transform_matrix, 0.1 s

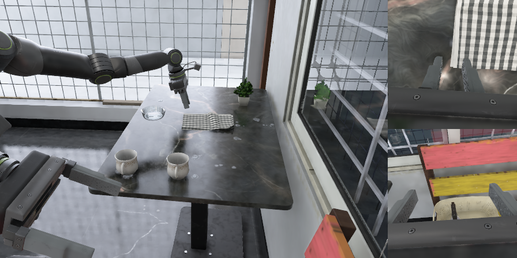R 547 -270 990, 93 0 -38, 0 -100 0, 110. L 585 663 748, 27 0 -96, 0 -100 0, 30. Camera 689 -575 1288, -5 88 -47, 100 6 1
right matrix: 0.380 -0.002 0.925 0.547 -0.005 -1.000 -0.001 -0.270 0.925 -0.004 -0.380 0.990; gripper: 0.110
left matrix: 0.962 0.002 0.274 0.585 0.001 -1.000 0.004 0.663 0.274 -0.003 -0.962 0.748; gripper: 0.030

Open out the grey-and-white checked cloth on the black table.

right matrix: 0.379 -0.002 0.925 0.547 -0.005 -1.000 -0.001 -0.270 0.925 -0.004 -0.379 0.990
left matrix: 0.962 0.000 0.273 0.586 -0.001 -1.000 0.004 0.663 0.273 -0.004 -0.962 0.748
